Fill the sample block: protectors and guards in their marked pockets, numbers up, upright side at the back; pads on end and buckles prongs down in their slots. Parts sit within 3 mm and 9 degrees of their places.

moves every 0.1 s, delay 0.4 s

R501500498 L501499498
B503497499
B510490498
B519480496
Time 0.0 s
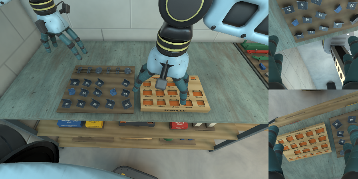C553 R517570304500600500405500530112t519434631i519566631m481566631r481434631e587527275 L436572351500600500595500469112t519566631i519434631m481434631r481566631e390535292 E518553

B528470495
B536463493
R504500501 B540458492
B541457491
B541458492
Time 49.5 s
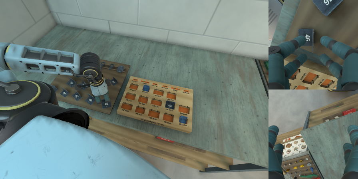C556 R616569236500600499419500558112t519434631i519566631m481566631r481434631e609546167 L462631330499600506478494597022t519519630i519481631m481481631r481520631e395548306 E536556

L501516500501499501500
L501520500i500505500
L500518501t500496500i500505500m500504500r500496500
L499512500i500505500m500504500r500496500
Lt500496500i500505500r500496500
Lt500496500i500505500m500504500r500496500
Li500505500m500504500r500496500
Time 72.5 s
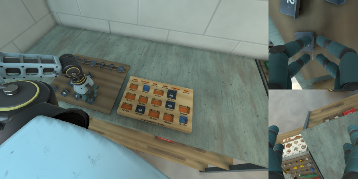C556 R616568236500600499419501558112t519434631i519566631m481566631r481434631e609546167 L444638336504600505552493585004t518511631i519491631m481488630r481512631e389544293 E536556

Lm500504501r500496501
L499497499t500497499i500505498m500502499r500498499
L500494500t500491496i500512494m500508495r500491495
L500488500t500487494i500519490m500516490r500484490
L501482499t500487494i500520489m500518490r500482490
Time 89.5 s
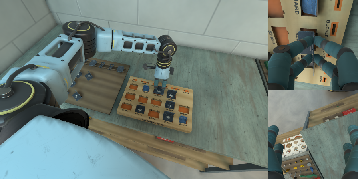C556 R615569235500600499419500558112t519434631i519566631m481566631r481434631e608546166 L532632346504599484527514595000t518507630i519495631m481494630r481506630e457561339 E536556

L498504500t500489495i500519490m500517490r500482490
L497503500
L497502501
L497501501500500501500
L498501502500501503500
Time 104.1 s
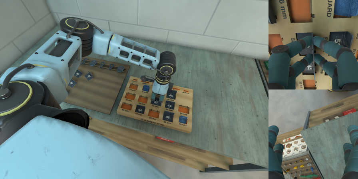C556 R616569235500600499419500558112t519434631i519566631m481566631r481434631e608546166 L528635331500600497532503595000t518506630i519493630m481495631r481507630e455559339 E536556

Lt500497499i500505498m500505498r500495498
Lt500501500i500499500m500499500r500501500
Lt500503500i500497500m500497500r500503500
Lt500505500i500495500m500495500r500505500
Lt500513500i500487500m500486500r500512500
Lt500511500i500490500m500488500r500510500
Lr500507500
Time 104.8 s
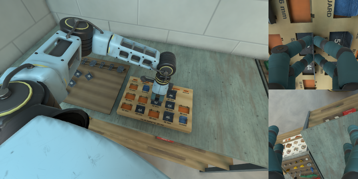C556 R616569235500600499419500558112t519434631i519566631m481566631r481434631e608546166 L528635331500600497532503595000t518508631i519491631m481493631r481509631e455558339 E536556

Lt500502500i500498500r500502500
Lm500499500
hold
L499499500
hold
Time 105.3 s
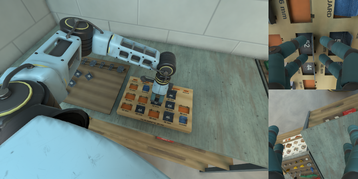C556 R616569235500600499419500558112t519434631i519566631m481566631r481434631e608546166 L528635331500600497532503595022t518519631i519481631m481481631r481520631e455558339 E536556

L499498500
L499496500
L499493499
L499489499
L497484500
L494479502501501500500
L484478507501502500500
L472480513501504500500
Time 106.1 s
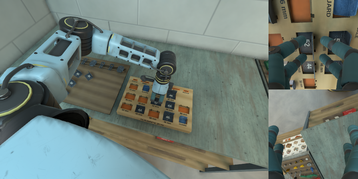C556 R616569235500600499419500558112t519434631i519566631m481566631r481434631e608546166 L528633331500600497532503595022t518519631i519481631m481480631r481520631e454558339 E536556

L458485519501507500500
L446491524501509499500
L439496528501510499500
L435498529501511499500
L434499530502511500500
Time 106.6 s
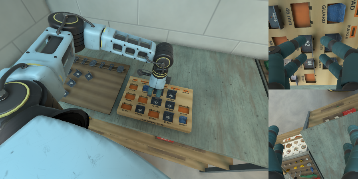C556 R615569235500600500419500558112t519434631i519566631m481566631r481434631e608546166 L521626335500600498536501593022t518519631i519481631m481480631r481520631e446554339 E536556

L433499530502511500500
L433500530502511500500
L433500530502511499500
L433500530502511499500
L433500530502511500500
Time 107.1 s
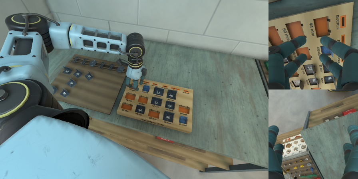C556 R616569235500600500419500558112t519434631i519566631m481566631r481434631e609546166 L496625347502600500549499587022t518519631i519481631m481480631r481520631e422553332 E536556

L433499530502511500500
L433499530502511500500
L433500530502512499500
L434501530502512499500e483499477
L436505529503511499500e488501482
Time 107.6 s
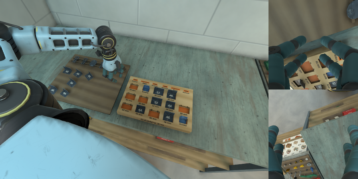C556 R616569235500600499419500558112t519434631i519566631m481566631r481434631e609546166 L470625359504600502562496578022t518519631i519481631m481480631r481520631e405551319 E536556

L440509527503510500500e492502487
L451515522502508500500e497501493
L463519516502506500500e500502498
L476519510
L487516505501502501500
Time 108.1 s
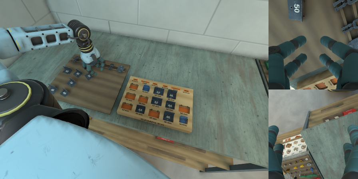C556 R616568235500600499419500558112t519434631i519566631m481566631r481434631e609546167 L444626371506600503573494568022t518519631i519481631m481480631r481520631e398550310 E536556

L494510502
hold
hold
hold
hold
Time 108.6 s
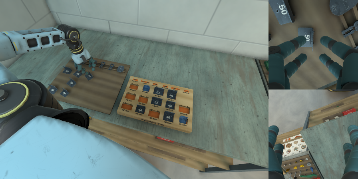C556 R616568235500600499419501558112t519434631i519566631m481566631r481434631e609546166 L434633376506600504577493564022t518519631i519481631m481480631r481520631e398551310 E536556

hold
hold
L501499498
hold
L501499498
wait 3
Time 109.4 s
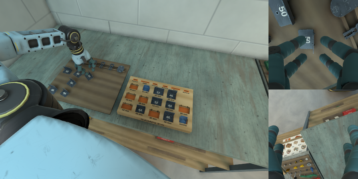C556 R616568235500600499419501558112t519434631i519566631m481566631r481434631e609546166 L434633376505600504577493563022t518519631i519481631m481480631r481520631e398551310 E536556

L501507499t500496500i500504500m500505500r500495500
L502515499501500499500
L502519499t500496500i500505500m500505500
L501517500t500496500i500505500m500505500r500495500
L500511500t500496500i500504500m500505500r500495500
Lt500496500i500505500m500505500
Lt500496500i500505500m500505500r500495500
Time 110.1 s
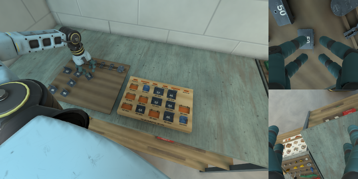C556 R616568236500600499419501558112t519434631i519566631m481566631r481434631e609546166 L435637376506600505577492563015t518516631i519484631m481485631r481515631e399551311 E536556

Lt500496500m500505500r500495500
Lt500496500i500505500m500505500r500495500
Lt500496500i500505500m500505500r500495500
Lt500496500m500501499r500500499
Lt500498499i500504498m500506497r500495498
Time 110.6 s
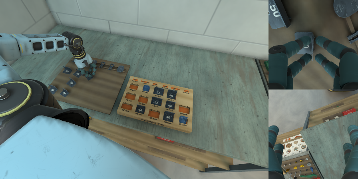C556 R616568235500600499419501558112t519434631i519566631m481566631r481434631e609546166 L435640376506600505577492563004t518510631i519490631m481491631r481510631e399551312 E536556

L500498499t500493496i500511494m500513493r500487493
L500494499t500489494i500518490m500520490r500480490
L500488499t500489494i500518490m500519490
L501481499
L504472497
